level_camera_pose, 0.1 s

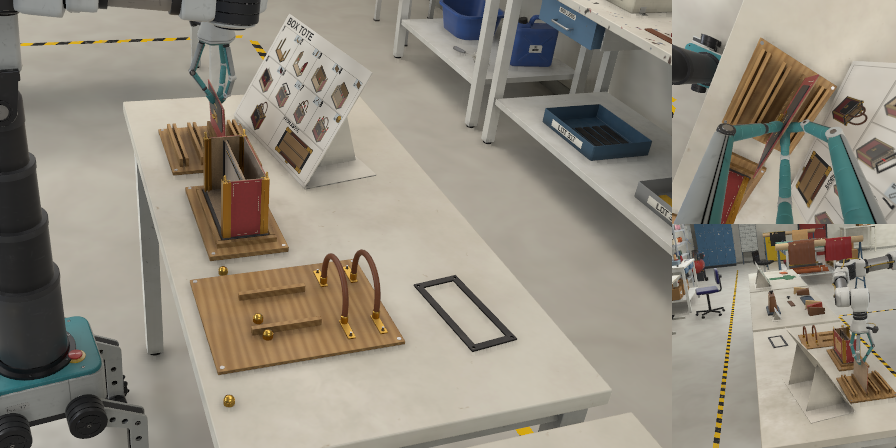R -222 786 1789, 0 100 0, 95 0 32, 0, tips 0 -8 198, 3 4 199, -4 4 198. Base. Camera 909, 4 53 85, 100 -8 0
R444696697500600500595500532000t500500500i500500500m500500500 B500500500

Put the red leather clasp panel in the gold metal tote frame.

R445690697500600500595500532058t500534483i461475473m538476475
